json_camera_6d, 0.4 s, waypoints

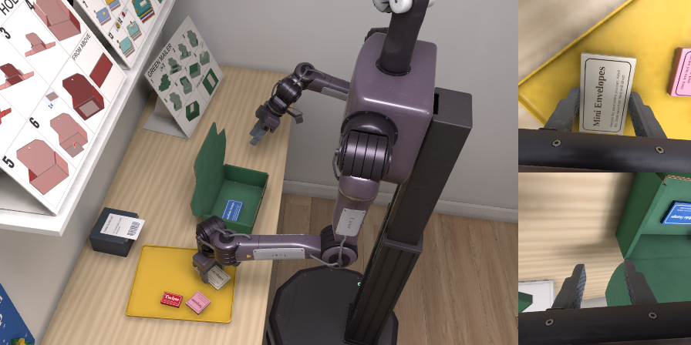R -18 -121 1746, -55 67 50, 4 61 -79, 44. L -138 298 1534, -5 68 73, -67 52 -53, 56. Base. Camera 1349, 5 -68 -73
{"right": {"position": [-0.018, -0.121, 1.746], "rotation": [0.836, 0.409, 0.366, 0.044, 0.614, -0.788], "gripper": 0.044}, "left": {"position": [-0.138, 0.298, 1.534], "rotation": [0.738, 0.516, -0.435, -0.674, 0.519, -0.526], "gripper": 0.056}, "base": [0.000, 0.000, 0.000]}

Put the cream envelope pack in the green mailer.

{"right": {"position": [-0.018, -0.121, 1.746], "rotation": [0.836, 0.409, 0.365, 0.044, 0.614, -0.788], "gripper": 0.044}, "left": {"position": [-0.131, 0.243, 1.500], "rotation": [0.756, 0.549, -0.357, -0.641, 0.513, -0.571], "gripper": 0.047}, "base": [0.000, 0.000, 0.000]}
